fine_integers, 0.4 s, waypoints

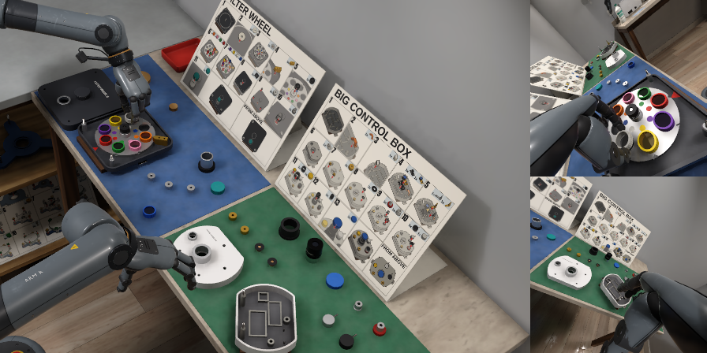R 465 -317 1073, 0 0 -100, 100 0 0, 96, tips 17 -13 122, 29 106 123, 6 107 125, -18 107 121. L 564 322 914, 0 0 -100, -37 93 0, 14, tips 16 -24 123, 25 -66 125, 6 -44 63, -13 -42 57. Base. Camera 291 -1117 2180, 30 64 -71, 93 -35 8
46475,-31714,107313,-22212,-22215,3,9600,1685,-1262,12196,2906,10597,12349,560,10689,12459,-1797,10680,12108,56430,32224,91417,5847,-30834,57,1449,1586,-2437,12339,2527,-6646,12513,560,-4426,6313,-1347,-4208,5716,0,0,0

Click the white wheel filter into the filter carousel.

46487,-31714,107306,-22206,-22216,-2,9600,1683,-1259,12197,2905,10594,12351,560,10686,12460,-1797,10676,12109,56637,32224,91191,5841,-30835,57,54,1886,-3237,12239,2437,-5852,12314,560,-4526,6313,-1347,-4308,5616,0,1,0
